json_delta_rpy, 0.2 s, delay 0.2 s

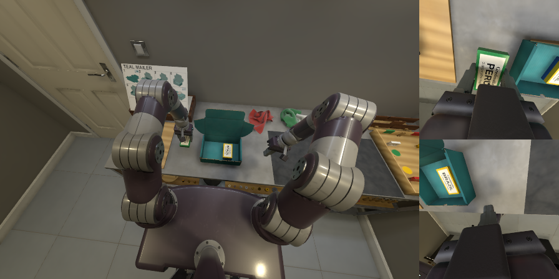R 394 -262 155, 0 31 -95, 0 -95 -31, 0. L 462 197 121, 0 1 -100, 0 -100 -1, 56. Base. Head 6 58. Camera 12 7 862, 53 6 -85, 10 -99 0

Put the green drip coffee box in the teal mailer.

{"left": {"position": {"x": -2.5, "y": -44.8, "z": -1.7}, "grip": 0.49}}
